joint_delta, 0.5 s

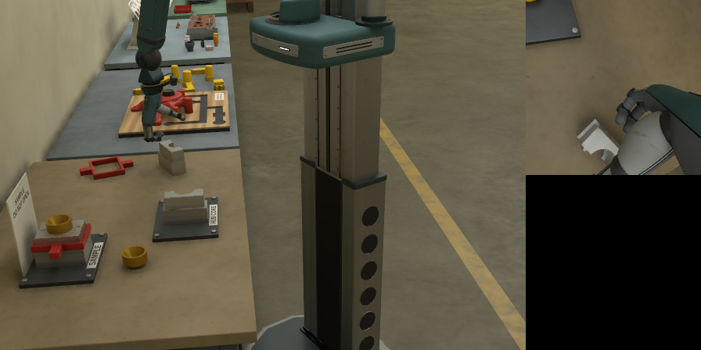R joints 57 68 97 16 -61, 274 -373 141, -60 -4 -80, 80 5 -60, 68, tips 15 -12 123, 23 70 97, 5 73 102. Torso joints 980. Base. Camera 984 1389 831, -46 -79 -41, -85 52 -4

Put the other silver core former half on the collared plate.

R544560400538506501t500500500i500501500m500500500 B500500500
